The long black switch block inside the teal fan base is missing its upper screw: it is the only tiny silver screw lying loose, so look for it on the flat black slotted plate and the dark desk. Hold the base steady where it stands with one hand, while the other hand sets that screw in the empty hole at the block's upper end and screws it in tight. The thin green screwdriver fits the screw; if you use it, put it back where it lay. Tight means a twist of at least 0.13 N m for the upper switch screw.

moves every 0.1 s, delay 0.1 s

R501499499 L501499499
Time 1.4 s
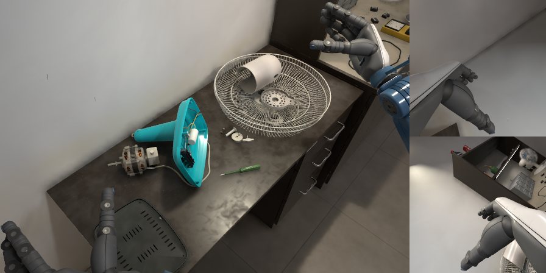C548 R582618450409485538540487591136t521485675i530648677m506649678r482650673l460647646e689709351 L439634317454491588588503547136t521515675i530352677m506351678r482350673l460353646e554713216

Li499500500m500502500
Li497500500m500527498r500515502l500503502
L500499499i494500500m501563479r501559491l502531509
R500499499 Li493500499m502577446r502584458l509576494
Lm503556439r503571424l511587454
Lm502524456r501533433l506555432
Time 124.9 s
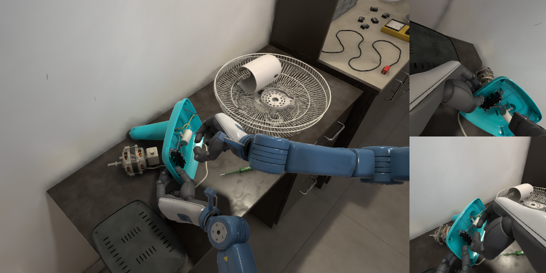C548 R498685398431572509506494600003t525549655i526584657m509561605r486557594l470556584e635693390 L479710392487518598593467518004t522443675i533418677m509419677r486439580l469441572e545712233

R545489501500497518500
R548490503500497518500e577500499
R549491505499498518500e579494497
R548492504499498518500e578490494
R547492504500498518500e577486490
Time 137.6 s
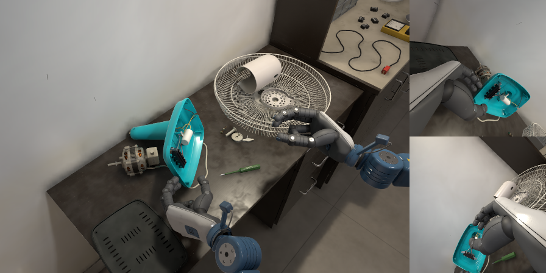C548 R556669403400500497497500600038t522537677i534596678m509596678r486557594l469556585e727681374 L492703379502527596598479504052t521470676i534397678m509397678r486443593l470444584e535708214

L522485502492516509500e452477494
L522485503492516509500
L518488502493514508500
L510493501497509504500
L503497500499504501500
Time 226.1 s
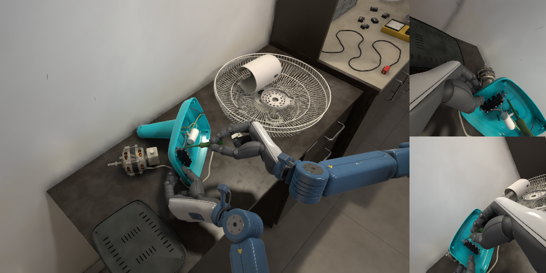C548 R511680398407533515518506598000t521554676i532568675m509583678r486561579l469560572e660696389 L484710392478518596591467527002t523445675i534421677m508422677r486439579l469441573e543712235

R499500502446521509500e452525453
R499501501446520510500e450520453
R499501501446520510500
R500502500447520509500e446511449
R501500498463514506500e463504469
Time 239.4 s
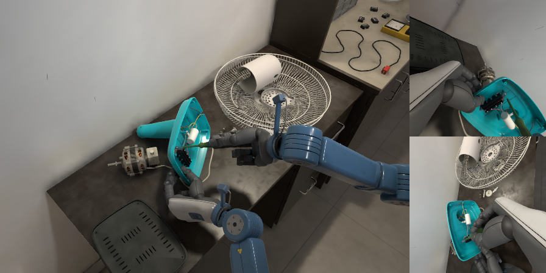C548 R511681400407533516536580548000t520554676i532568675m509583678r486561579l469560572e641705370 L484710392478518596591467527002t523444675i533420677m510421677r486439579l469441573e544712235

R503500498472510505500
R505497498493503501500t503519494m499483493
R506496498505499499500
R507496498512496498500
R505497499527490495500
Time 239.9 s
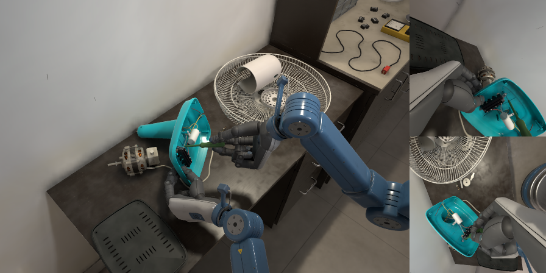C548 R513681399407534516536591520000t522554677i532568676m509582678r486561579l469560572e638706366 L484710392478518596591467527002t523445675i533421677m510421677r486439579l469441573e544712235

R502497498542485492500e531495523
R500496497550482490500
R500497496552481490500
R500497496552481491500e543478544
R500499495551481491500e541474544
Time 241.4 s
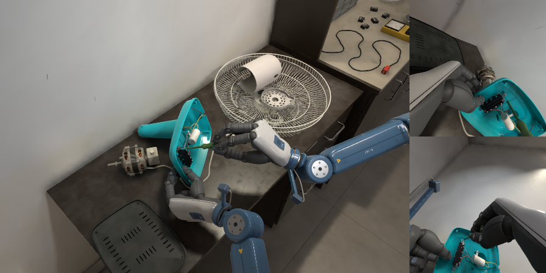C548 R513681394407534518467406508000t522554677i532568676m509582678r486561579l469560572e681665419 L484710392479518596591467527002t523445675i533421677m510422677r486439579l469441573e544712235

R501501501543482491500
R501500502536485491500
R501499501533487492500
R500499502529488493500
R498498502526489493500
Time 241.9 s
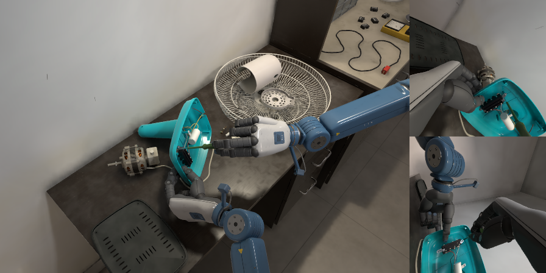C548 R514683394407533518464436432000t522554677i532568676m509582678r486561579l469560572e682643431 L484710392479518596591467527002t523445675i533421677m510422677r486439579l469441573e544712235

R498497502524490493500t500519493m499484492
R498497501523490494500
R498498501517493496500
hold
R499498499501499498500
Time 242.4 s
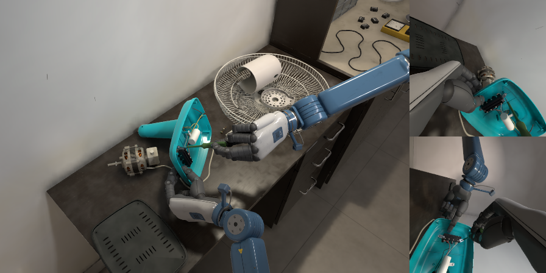C548 R513684396407533517474476406000t522554677i532568676m509582678r486561579l469560572e675623439 L484710392479518596591467527002t523445675i533421677m510422677r486439579l469441573e544712235

hold
hold
hold
Lt501489496m498511495
hold
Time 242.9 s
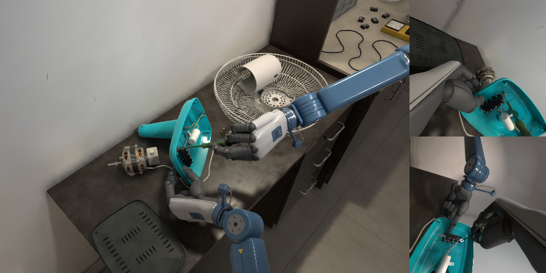C548 R513683396407534516475476406000t522554677i532568676m509582678r486561579l469560572e674622439 L484710392479518596591467527002t523445675i533421677m509422677r486439579l469441573e544712235

R500499498
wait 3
R499497498
R498496497
R497496497
R498498498
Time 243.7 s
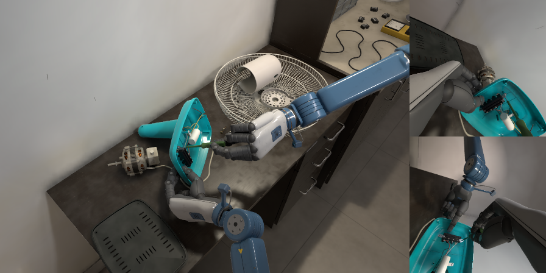C548 R513683395407534516475476406000t522554677i532568676m509582678r486561579l469560572e673622439 L484710392479518596591467527002t522445675i533421677m508422677r486439579l469441573e544712235

R498499499
R498500500t499518494
R496500500
R495501499498500501500
R496501498490504502500
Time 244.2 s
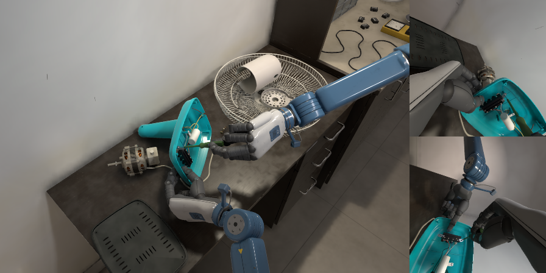C548 R511683396407534516475475406000t522553677i532568675m509582678r486561579l469560572e672622439 L484710392478519596591467527002t522445675i533421677m508422677r486439579l469441573e544712235

R497500498481507504500
R498500498476509505500
R498499499474510506500
R498500498472511507500
R498500499469512507500
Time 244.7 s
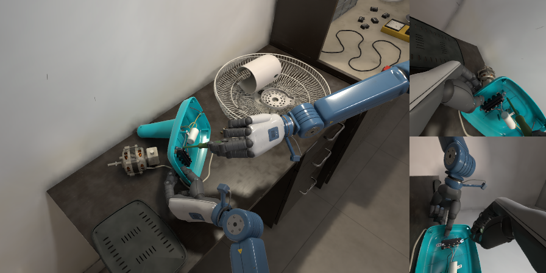C548 R510683395407535515467445423000t520553677i531567675m509582678r486561579l469560572e676636435 L484710392478518596591467527002t523444675i533420677m508422677r486439579l469441573e544712235

R498500499467513507500e503542480
R498499499463515509500
R498500499458518510500
R498500499453520510500e493550470
R498499499449521511500t502519494
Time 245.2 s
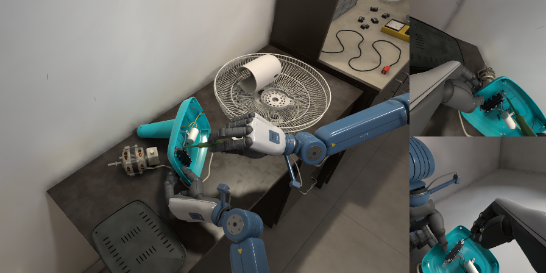C548 R510682395407534515464408483000t520553677i531567675m510582678r486561579l469560572e680658424 L484710392478519596591467527002t523444675i533420677m508422677r486439579l469441573e544712235

R497499500447521511500
R498499501447521511500e479548463
R498499501447522510500
R498500501447522510500e469543460
R498500501447521510500
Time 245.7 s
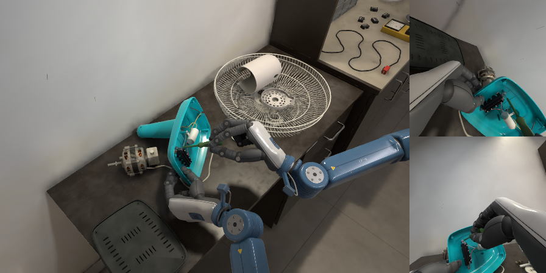C548 R510681397407533515493444583000t520553677i531567675m510582678r486561579l469560572e671686402 L484710392478518596591467527002t523444675i533420677m508422677r486439579l469441573e544712235

R499500501447521510500e462536458
R499501501446521509500t505519493m498482491
R498501501446521509500e454530454
R498501500446520509500t508520494i500500499
R499502500446520509500e449521452
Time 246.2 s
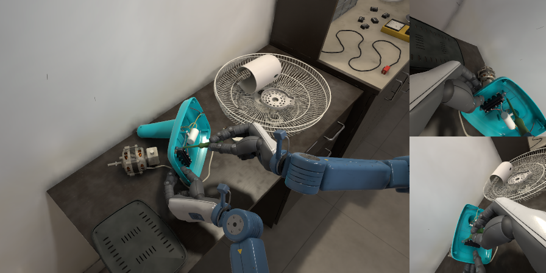C548 R510681399407533516526530592001t517552676i531566674m509583678r486561579l469560572e657700384 L484710392478518596591467527002t523444675i533420677m508421677r486439579l469441573e544712235

R499502499446520510500
R498501499446520510500t509521493e444511449
R500500498456516507500
R503499498e480499489
R505498498498501500500e503497509
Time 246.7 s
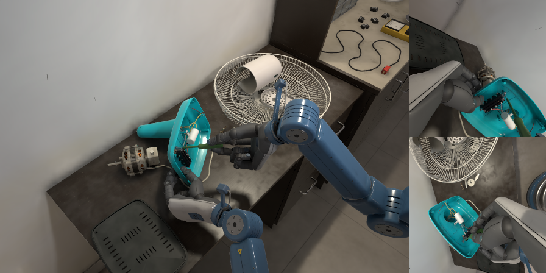C548 R511682399407533516536592515001t519553677i531567674m509583678r486561579l469560572e632708358 L484710392478518596591467527002t523444675i533420677m508421677r486439579l469441573e544712235

R507496499506498499500e511498514
R507495499516494497500t502519493i499497499m499484492e518497519
R503496499533488493500e532493535
R501497499547483491500e542487547
R501497498552481490500
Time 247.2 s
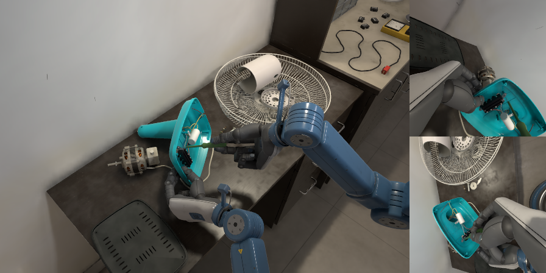C548 R513681399407534516538578550000t523553676i532569675m508581677r486561579l469560572e646704373 L484710392479518596591467527002t522445675i533421677m508422677r486439579l469441573e544712235

R501497497552481490500e543479547
R500497496551481491500
R500498496551480491500e539472543
R500499495552480490500e537468542
R500499496552480490500e534465539
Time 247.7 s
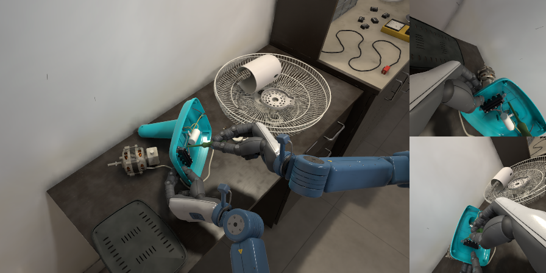C548 R513680397408535517516494599000t523553676i532568675m508581677r486561579l469560572e665691397 L484710392479518596591467527002t522445675i533421677m508422677r486439579l469441573e544712235

R500500495552480491500t501519494m499485493e531464537
R501501495551479491500e528462536
R501501496551479490500e524460535
R501501497551479490500e520457533
R501501498551479490500
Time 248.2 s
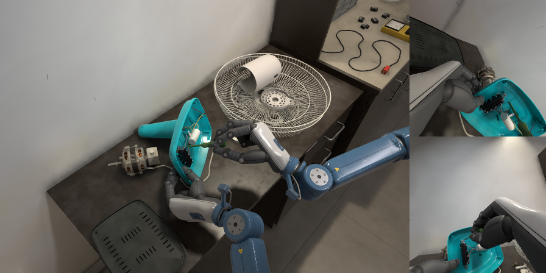C548 R512680395408534518482421558000t523553677i532569675m507580677r486561579l469560572e676675412 L484710392479518596591467527002t522445675i533421677m508422677r486439579l469441573e544712235

R501501498551479490500t500519493e510454530
R501501498551479490500
R500501500548481490500
R500501501541483490500
R500500500536485491500 Lt501489497i499505498
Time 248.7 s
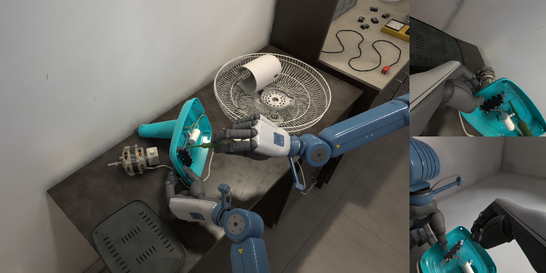C548 R513682394407533518463415462000t523554677i532569675m507581678r486561579l469560572e682653427 L484710392479518596591467527002t522445675i533421677m508422677r486439579l469441573e544712235

R500499501532487492500t499519494
R499498501528489493500
R498497501524490494500
R498497500523490494500
R498496500521491495500
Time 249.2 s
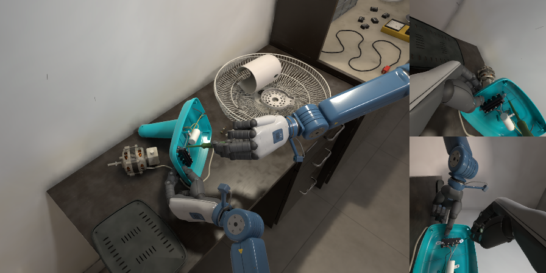C548 R513683395407533517470460413000t523554677i532569675m507581678r486561579l469560572e677629437 L484710392478518596591467527002t522445675i533421677m508422677r486439579l469441573e544712235

R498496500513494496500t498519493
R498498499
hold
hold
hold
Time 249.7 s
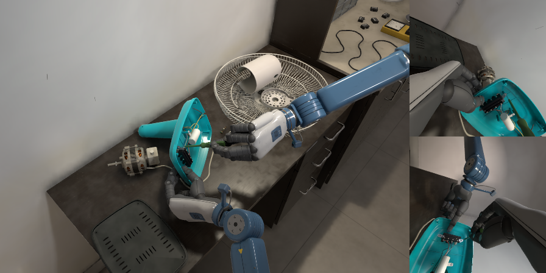C548 R513683395407534516475476406000t522554677i532569675m507581678r486561579l469560572e673622439 L484710392479518596591467527002t522445675i533421677m508422677r486439579l469441573e544712235

hold
hold
Rt497518493
hold
R500500499
R501502500
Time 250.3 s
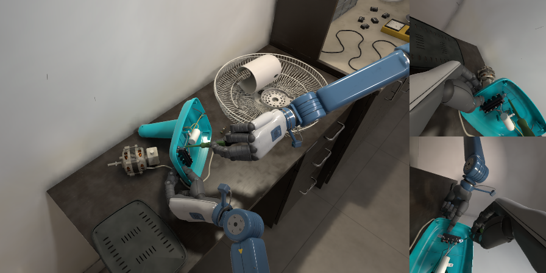C548 R513683395407534516475476406000t522553677i532568675m507581678r486561579l469560572e673621439 L484710392479518596591467527002t522445675i533421677m508422677r486439579l469441573e544712235

R501502500
hold
R499500499
R498500499
R497500499
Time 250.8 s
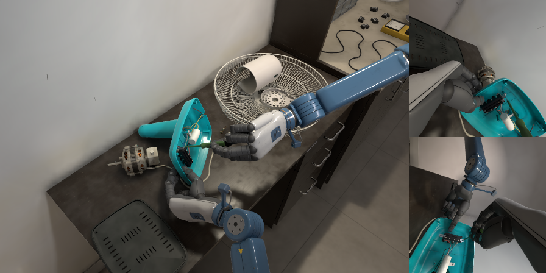C548 R512684396407534516475476406000t522553676i532568675m507581678r486561579l469560572e673622439 L484710392479518596591467527002t522445675i533421677m508422677r486439579l469441573e544712235

R496500500t496519493
R495500500
R495500500
R495500499
R495501500
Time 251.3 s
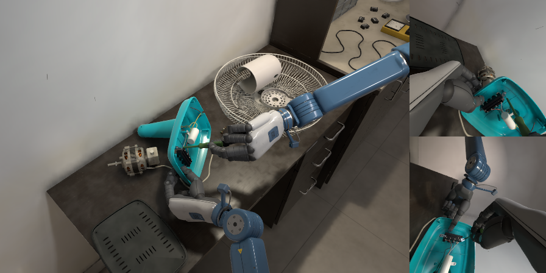C548 R511684396407534516475476406000t521553676i531568675m507581677r486561579l469560572e671622440 L484710392478518596591467527002t523444675i533420677m508422677r486439579l469441573e544712235

hold
hold
hold
hold
hold
R498499499493503501500t496520493i500497499 Lt500487495i498509497m500512494
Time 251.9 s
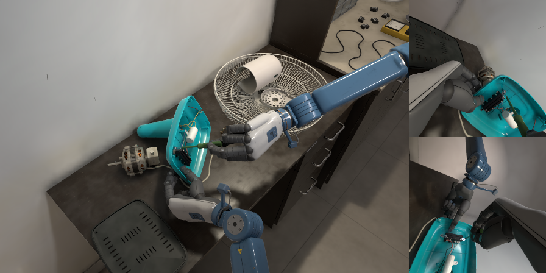C548 R510685396407534516475476406000t521553676i531568675m507581677r486561579l469560572e670622440 L484710392478518596591467527002t523444675i533419677m508422677r486439579l469441573e544712235

R498499498485506503500t496521492i500496499 Lt501484494i498511496m500513493
R499500497482507504500 Lm500514493
R498499497482507504500t497522492i499497499
R498499498482507504500 Lt500484494
R498500498482507504500e505532488
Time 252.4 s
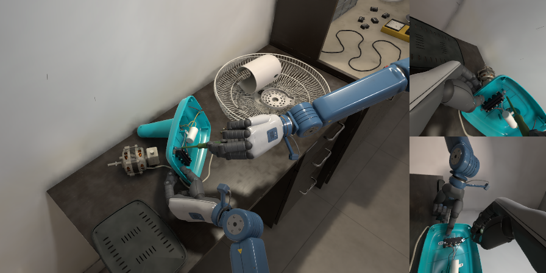C548 R510684395407534515468450419000t520553676i532566675m507581677r486561579l469560572e674633436 L484710392478518596591467527001t523443675i533420677m510422677r486439579l469441573e544712235

R498500498482508504500
R498500498482508504500
R498499498482507505500
R498500498482507505500
R498500498482508504500t502522492m500483492
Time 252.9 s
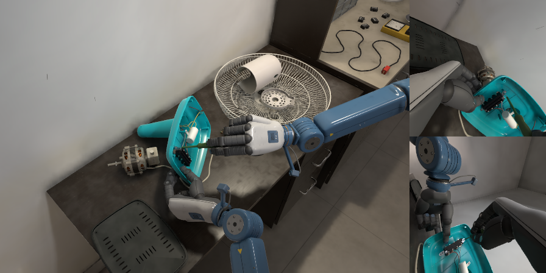C548 R510683395407534515464423448000t516553676i531565674m508583678r486561579l469560572e678649429 L484710392478519596591467527001t523443675i533420677m510422677r486439579l469441573e544712235

R498500499483507503500
R498500499490505502500
Rt505523492
R498500499499501501500
hold
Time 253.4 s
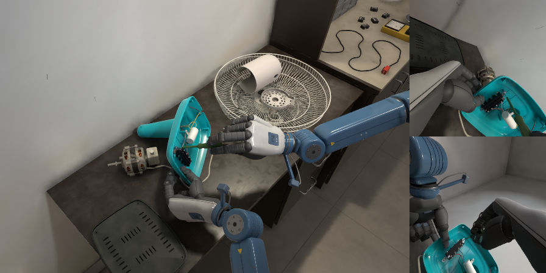C548 R510683395407534516463415462001t516552676i531565674m509583678r486561579l469560572e679654426 L484710392478519596591467527001t523443675i533420677m510422678r486439579l469441573e544712235

hold
hold
Rt506523492
hold
R497500499496502500500
R497500499488504502500t507523492
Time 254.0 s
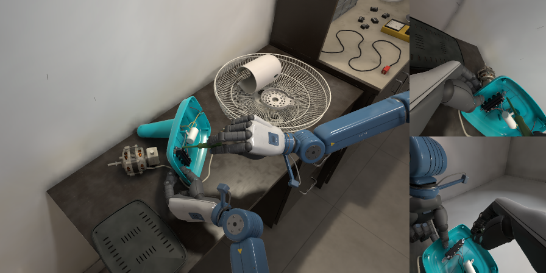C548 R510683395407533516463415463001t516552676i531565674m509583678r486561579l469560572e679655426 L484710392478519596591467527001t523443675i533420677m510422678r486439579l469441573e544712235

R497499499483506503500
R498500499482507503500
R498499499482508504500
R497500498481508504500t509523493
R497500499485506503500
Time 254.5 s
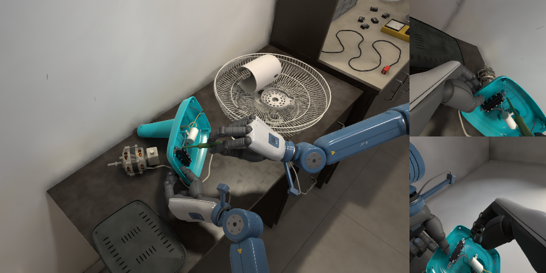C548 R510683395407534516466406498001t516552676i531565674m509583678r486561579l469560572e679665420 L484710392478519596591467527001t523443675i533420677m510422678r486439579l469441573e544712235

hold
hold
R498500499499501500500
Rt510522493i500499499m499481491
hold
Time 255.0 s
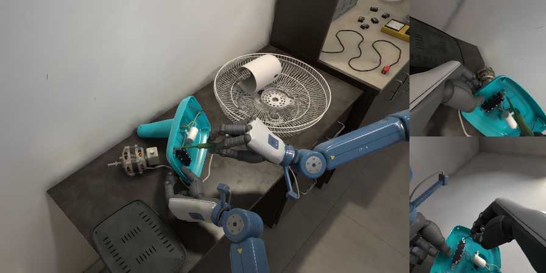C548 R509683395407534516467406505000t517553676i531565674m509583678r486561579l469560572e679666419 L484710392478519596591467527001t523443675i533420677m510422677r486439579l469441573e544712235

hold
hold
hold
Rt510522493i499498500 L502498499499501503500e493498500
Ri499499500 L502497499496502506500
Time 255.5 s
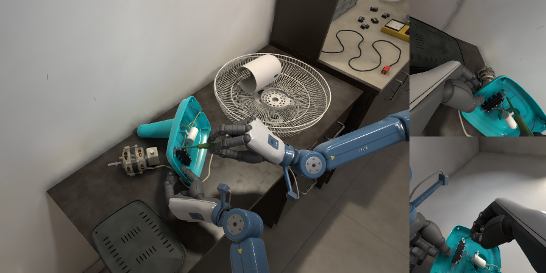C548 R509683395407534517467406505000t520553676i532566674m509583678r486561579l469560572e679667418 L484710392478519596591469527001t523444675i533420677m510422677r486439579l469441573e543712235

L501497499495502507500
L501497499495502508500
L502497499495502508500
L502497499495502507500
L502497499497502505500
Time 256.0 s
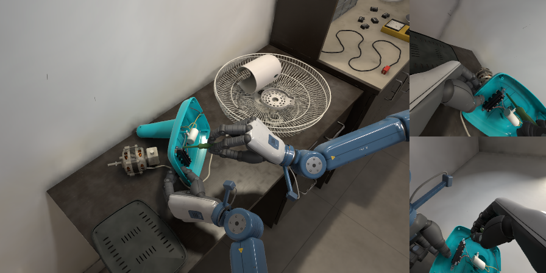C548 R509683395407534517467406505000t521553677i531566674m509582677r486561579l469560572e679667418 L484710392478526594595484527001t524443675i533419678m510423677r486439579l469441573e539711235

hold
hold
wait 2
R497500499498500500500
R495500499496501501500
R494500500492503502500
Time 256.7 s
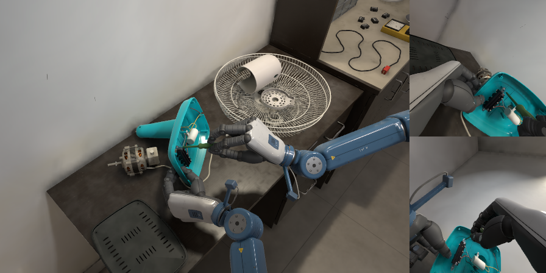C548 R509683395407534516467406507000t521553677i531566674m509582677r486561579l469560572e679667418 L484710392478526594595486526001t524443675i533419678m510423677r486439579l469441573e539711234

R494501500488504502500
R495500500485505503500e491512492
R496499500483506503500e490514491
R496498500482507503500e491516489
R496498499482507503500e490517487
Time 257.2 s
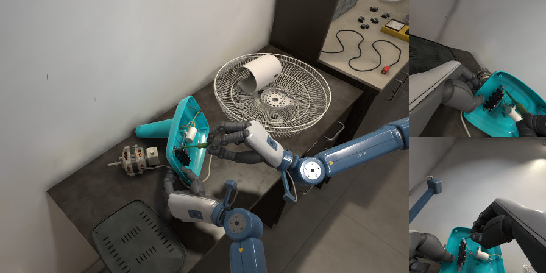C548 R508682395407534516473409533000t520553677i531566674m509582677r486561579l469560572e677672415 L483710392478526594595485526001t524443675i533418678m510424677r486439579l469441573e539711234

R497499500482507504500e490517486 Lt498485494i498513495
R497499500481507504500
R497499500481507504500
R496499500482508503500
R496500500482508503500t508523492m499483493e486515487
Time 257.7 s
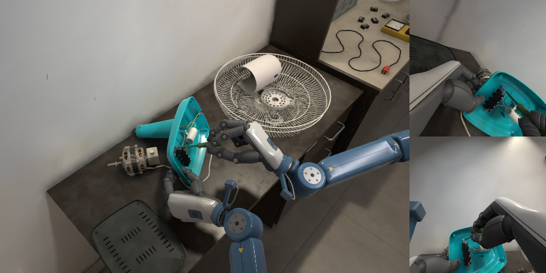C548 R508681396407533516484425564000t520553677i531566674m509582677r486561579l469560572e674680408 L483710392478526594595486526001t524443675i534418678m510424677r486439579l469441573e539711234

R496499500483507503500
R497500500488504502500
R497501499495502501500
R497501499
Rt510524491
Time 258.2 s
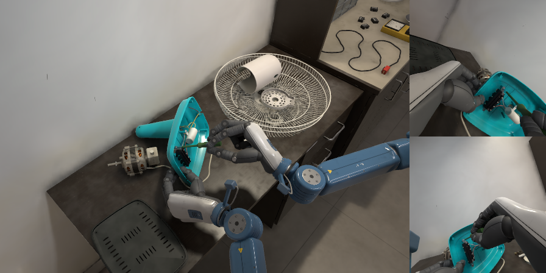C548 R508681396407534517491438578000t519553677i531565674m510583678r486561579l469560572e671685403 L483710392478526594595486526001t524443675i534418678m510424677r486439579l469441573e539711234

hold
hold
Lt497485494m498512493
hold
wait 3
R496500500491502502500t511524491i500498499
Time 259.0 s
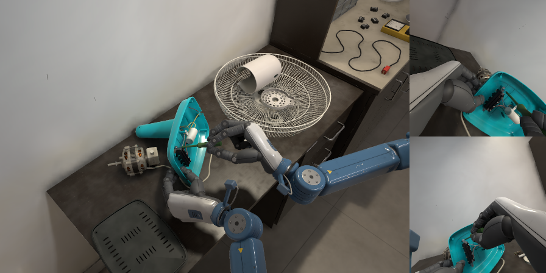C548 R508681396407534517491438578000t520553677i531565674m510583678r486561579l469560572e671685403 L483710392478526594595486526001t524443675i534419678m508424677r486439579l469441573e539710234

R496500500484505503500
R497500500481507504500e485513486
R497500500481507504500
R497500501481507504500
R499499500483507503500t502521492m500499500 Lt497484494i498511496m500510495
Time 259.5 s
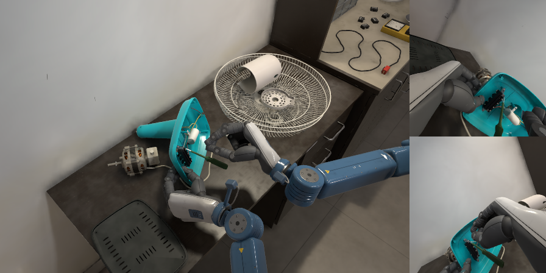C548 R507681397407533516503465594000t522557675i533569675m508569672r486561579l469560572e666691396 L484710392478526594595486526001t523444675i533420677m508424676r486439579l469441573e539710234

R500498499489504502500t499498502i501505503m501508506r500496515l501495512
Rt500501502i501504503m500505506
R501499500t500502501m500502504r500497512l501497510
Rt501508497i499496498m500497499r500500502l501500502
Rt502514495i498493497m500494497r500500496l501501497
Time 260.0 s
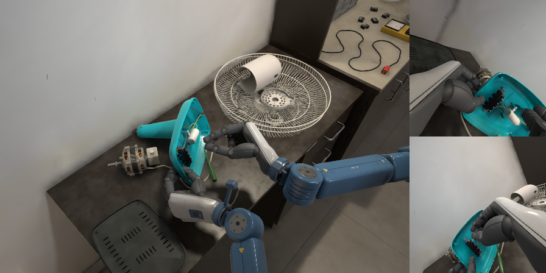C548 R507681397407533516507474596000t521558677i534573679m509574678r486557593l469555584e664693393 L484710392478526594595486526001t523444675i533420677m509424677r486439579l469441573e539710234

Rt502519493i498492496m499492495l501501496
Rt502513496i499495498m499495497r500500496l502501496
Rt501504499i499498499m500498499r500500496l501501496 L500499499500500500500
R501499499t500500499i499500500m500500501
R505500500503495496500t500492501i501508502m500508502r500500499l501500499
